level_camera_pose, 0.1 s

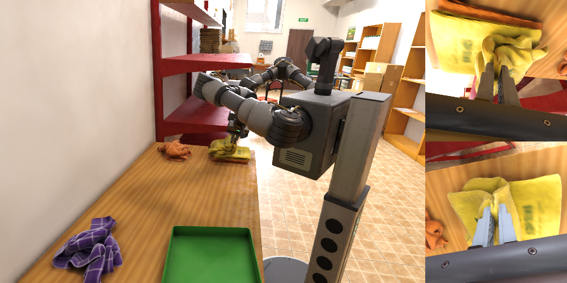R 144 484 1420, -20 98 8, 98 20 -7, 9. L 134 485 1284, -16 88 44, -98 -19 3, 8. Base. Camera 1414, 2 36 93, 100 -4 0
R536621605480598508598520493009 L533621571484588544402481503008 B500500500

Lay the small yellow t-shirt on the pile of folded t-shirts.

R541626605479597507597522493006 L539626571482588543402479502005
